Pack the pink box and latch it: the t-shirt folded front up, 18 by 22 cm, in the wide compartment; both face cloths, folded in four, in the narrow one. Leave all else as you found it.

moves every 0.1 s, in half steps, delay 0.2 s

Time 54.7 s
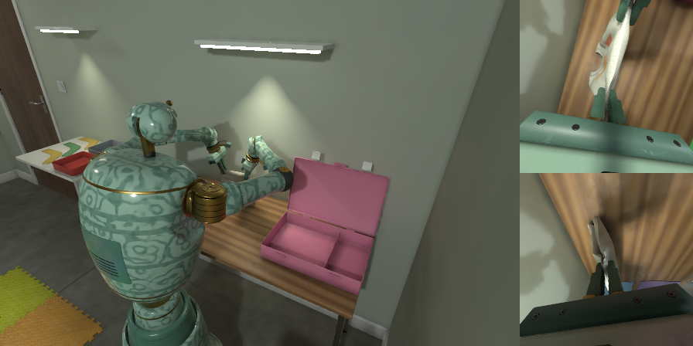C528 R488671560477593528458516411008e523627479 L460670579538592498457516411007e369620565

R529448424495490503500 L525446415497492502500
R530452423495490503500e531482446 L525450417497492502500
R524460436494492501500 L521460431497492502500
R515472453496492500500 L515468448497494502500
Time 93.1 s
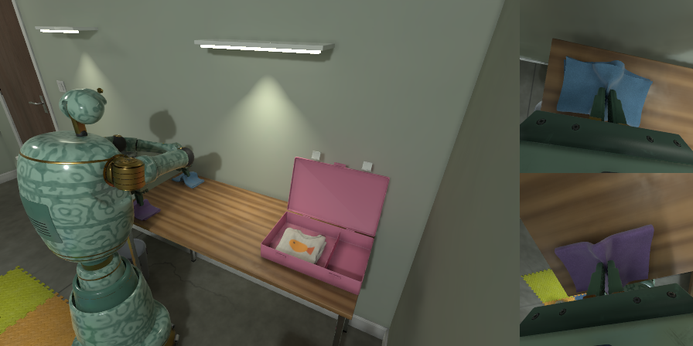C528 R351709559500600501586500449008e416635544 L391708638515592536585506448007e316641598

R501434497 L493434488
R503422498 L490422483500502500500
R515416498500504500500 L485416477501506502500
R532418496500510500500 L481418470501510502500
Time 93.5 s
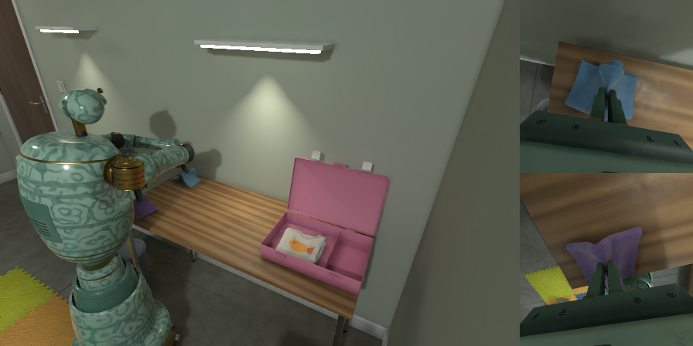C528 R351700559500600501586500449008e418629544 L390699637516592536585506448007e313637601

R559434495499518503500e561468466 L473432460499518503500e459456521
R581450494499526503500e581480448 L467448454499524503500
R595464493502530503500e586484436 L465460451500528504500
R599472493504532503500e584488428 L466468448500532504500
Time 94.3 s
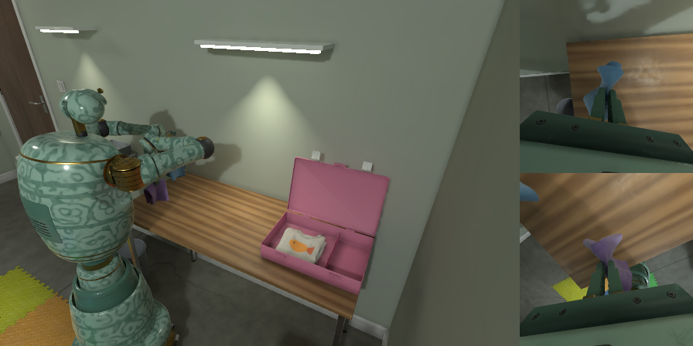C528 R380676556496600504567506426007e445616524 L379675619524592532565509424007e295623609

R601486505504538503500 L477482430500538504500
R597490505504538503500 L482486427500538504500
R592496508502536503500 L488490422500536504500
R586498514502536503500 L491494418500538504500
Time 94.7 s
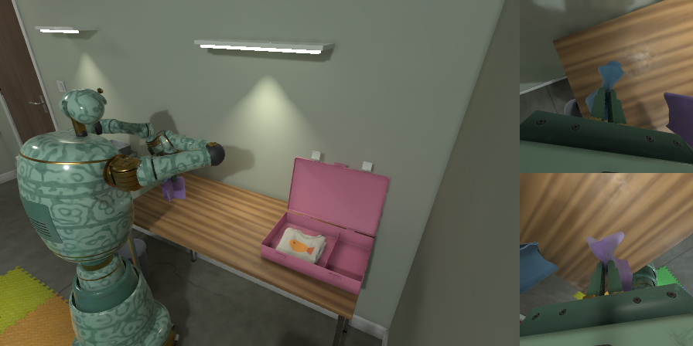C528 R402672556495600508545509411007e457615505 L373670605529592525542511410007e288621610

R583500513505538504500 L494496419500538504500
R579502513505536504500 L495498421500536504500
R566502511504530503500 L497498433499530503500
R548500508503522501500 L498498451501522502500
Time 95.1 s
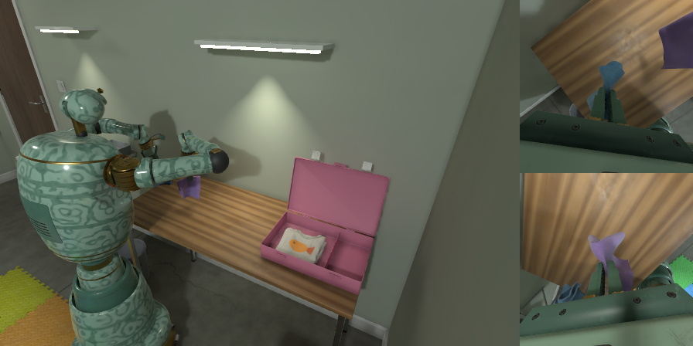C528 R421672558494599512518513402007e461616492 L371668589533593517516513402007e289620610

R525498504500512500500 L497500474500512500500
R507498501500504500500 L497500490
L499500498498502501500
hold
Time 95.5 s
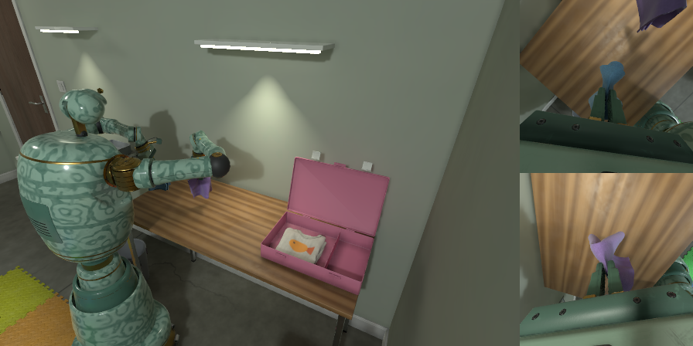C528 R432672560494599514502514401007e462617487 L371668578534593513499514401007e292619610

hold
R500500500500502500500
hold
hold
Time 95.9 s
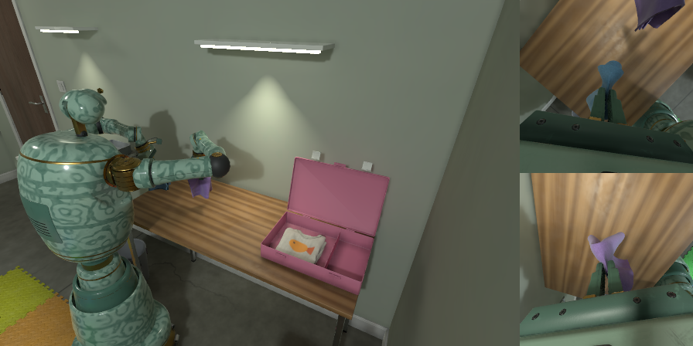C528 R432672560494599514502514401007e462617487 L371668578533594512498513401007e292619610

hold
hold
L497498499 B501496498
B502490495
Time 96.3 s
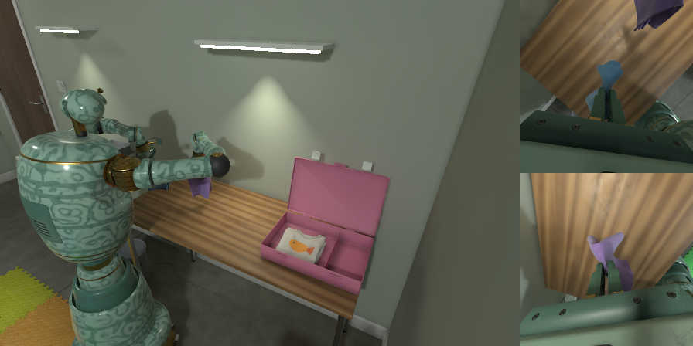C528 R432672560494599514501514401007e462617487 L371668578534594512498513401007e292619610

B503483492
B504476488
B505470485
B505464482
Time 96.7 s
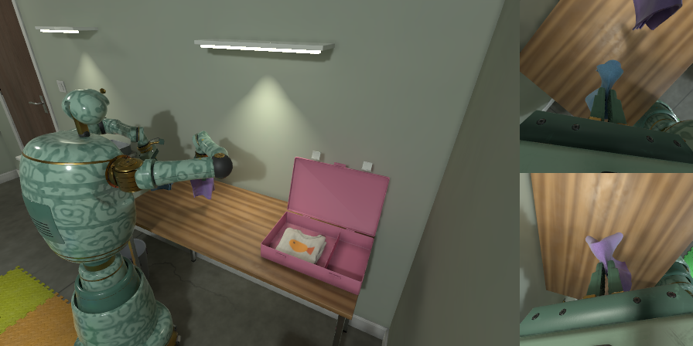C528 R437672557495599514500514401007e467617484 L376668576534593511497513401007e298619609

B506459479
B507454476
B508448474
B509444472
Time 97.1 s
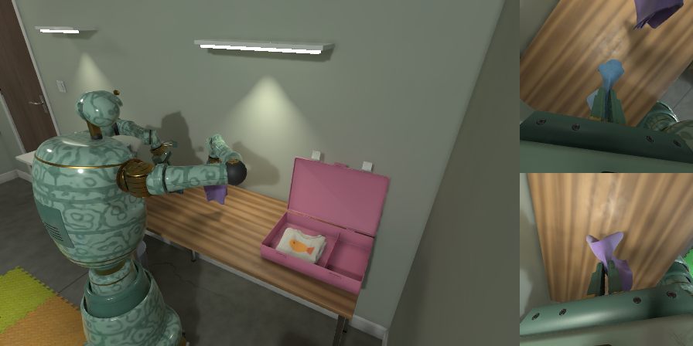C528 R456672545495599514494514401007e481617470 L396668567534593509492513401007e320619604

B509441470
R499498498 B509438469
B509436468
B510434467
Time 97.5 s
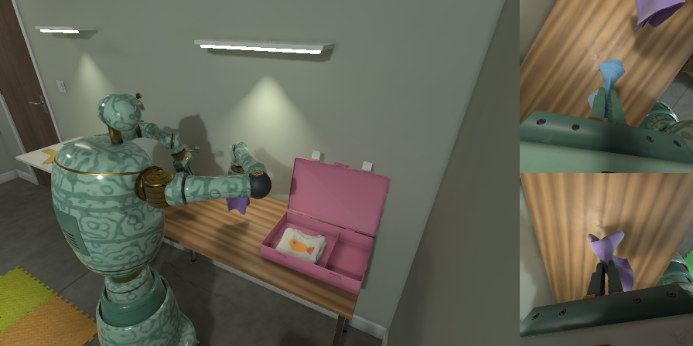C528 R484672524496599515486514402007e502617447 L426668551535594506483513402007e353619595

B510433466
B510433466
B510434467
B509435468
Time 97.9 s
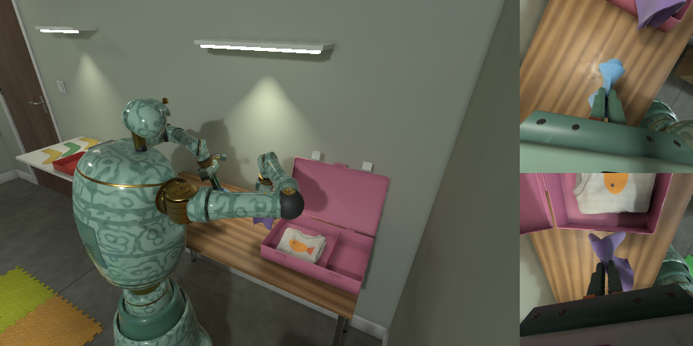C528 R514672496498599515476514404007e525617418 L460668529535594503473513405007e391619580

B509438469
B509441470
B508444471
B508447473
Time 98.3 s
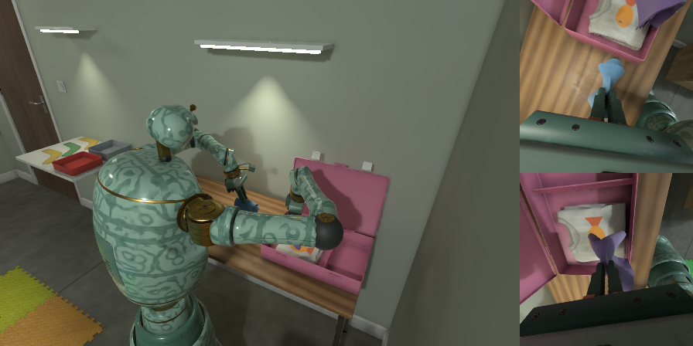C528 R541672466499599515466514407007e544617387 L490668504535594499464513408007e427619562

L498498499 B508451476
B507457479
B506463481
B505469484
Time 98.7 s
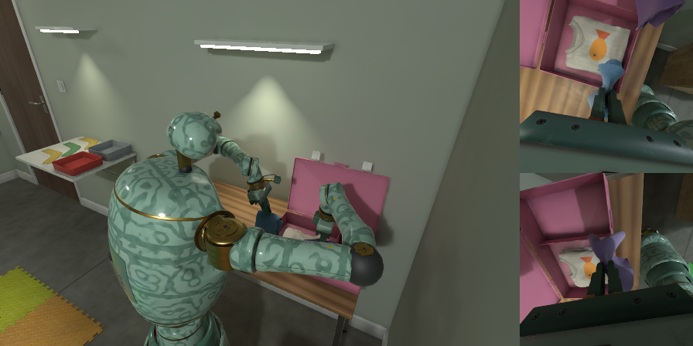C528 R561672439501599515459514410007e557617360 L514668481535594496456513411007e456619544

B504475487
B503482491
B502488494
hold
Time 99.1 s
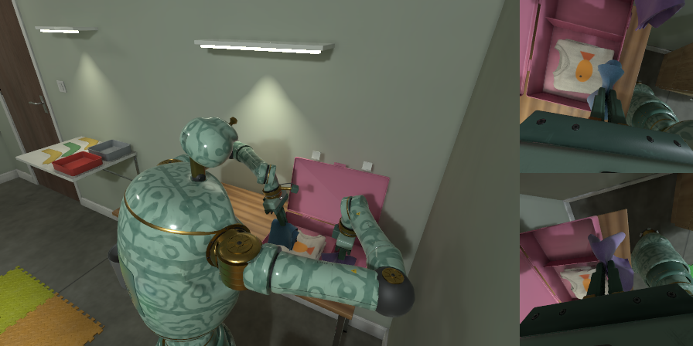C528 R572672422501599515454514412007e564617344 L527668466535594495452513413007e472619532

hold
hold
hold
hold
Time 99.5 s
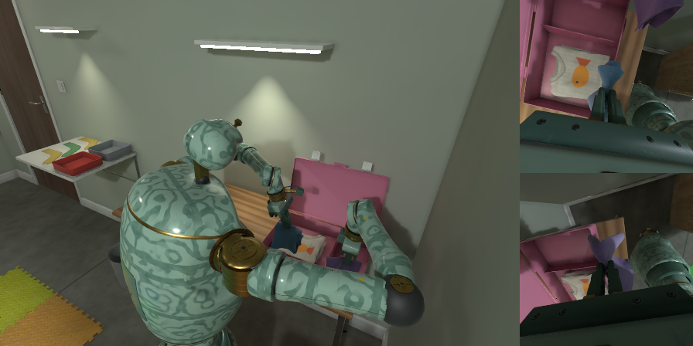C528 R574672418502599515453514413007e565617340 L529668463535594494451513414007e476619529

hold
hold
hold
hold
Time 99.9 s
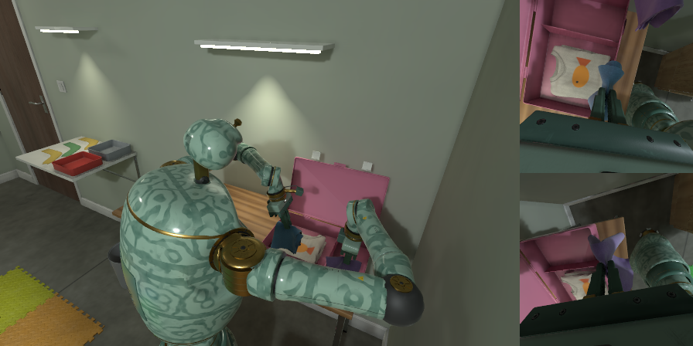C528 R574672418502599515453514413007e565617340 L529668463535594494451513414007e476619530

hold
hold
hold
hold
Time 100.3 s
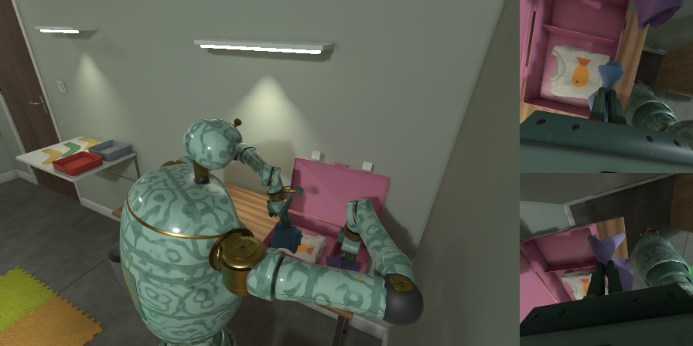C528 R574672418502599515453514413007e565617340 L529668464535594494451513414007e476619530

hold
hold
hold
hold
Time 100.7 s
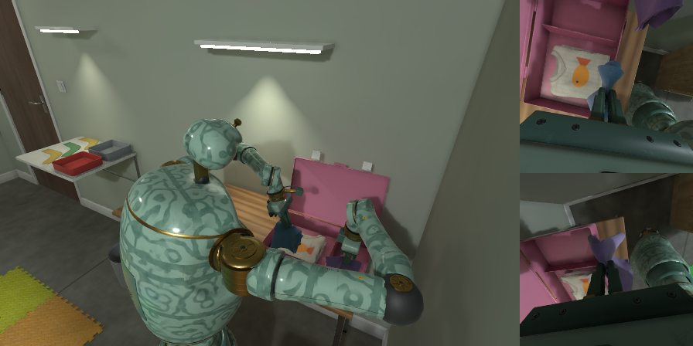C528 R574672418502599515453514413007e565617340 L529668464535593494451513414007e476619530

hold
hold
R499520502
R500542507500500500500
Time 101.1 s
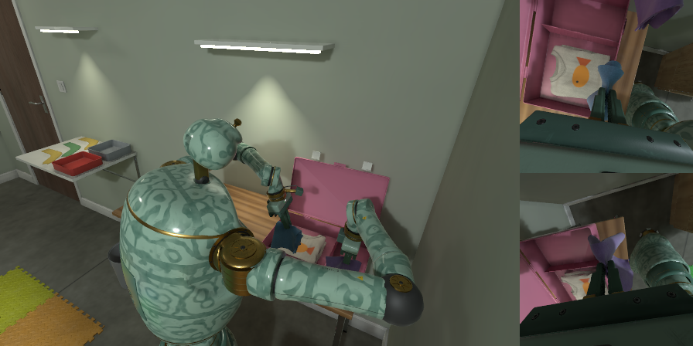C528 R574672418502599515453514413007e565617340 L529668464535593494451513414007e476619530

R507556519
R516560531
R524554545
R528544557501500498500
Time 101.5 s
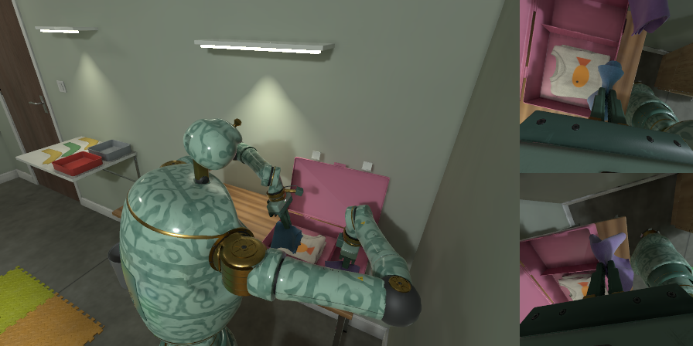C528 R575680421501599515454514413007e566621343 L529668463535593494451513414007e476619530

R530542558
R529542556
R530542554
R531544552
